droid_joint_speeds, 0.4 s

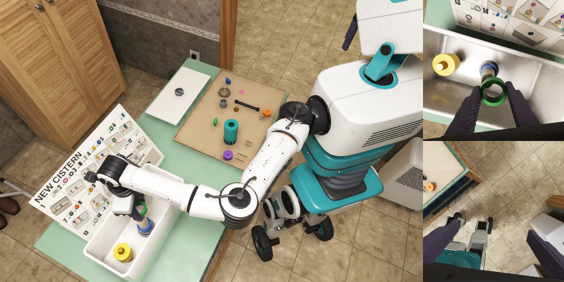R joints 123 48 -85 115 124 -106 73, 335 -191 1179, 0 0 -100, 0 -100 0, 128. L joints 84 132 -84 79 -86 93 18, 23 732 998, 0 -1 -100, 94 -33 1, 46. Torso joints 397. Base. Camera -344 604 1849, 53 -16 -83, -30 -96 0

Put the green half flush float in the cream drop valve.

[0.00, 0.00, 0.00, 0.00, 0.00, 0.00, 0.00, 0.00, 0.16, -0.03, -0.29, -0.11, -0.07, -0.19, -0.09, 0.72, 0.000, 0.000, 0.000, 0.000]
